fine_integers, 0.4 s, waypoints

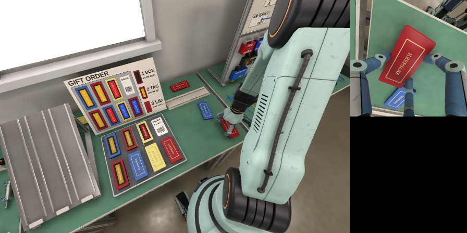R 241 -246 860, 0 0 -100, 18 98 0, 69, tips 0 -48 147, 34 21 146, -33 21 146. Base. Head -28 56. Camera 35 176 1516, 49 -26 -83, -47 -88 0
24112,-24640,85990,2814,31283,-60,6855,0,-4772,14662,3361,2105,14627,-3342,2096,14616,0,0,0,-4898,9766

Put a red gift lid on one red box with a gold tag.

25104,-20342,88455,2809,31297,-47,5365,0,-3304,14461,3342,1162,14521,-3325,1156,14512,4,11,2,-4895,9766
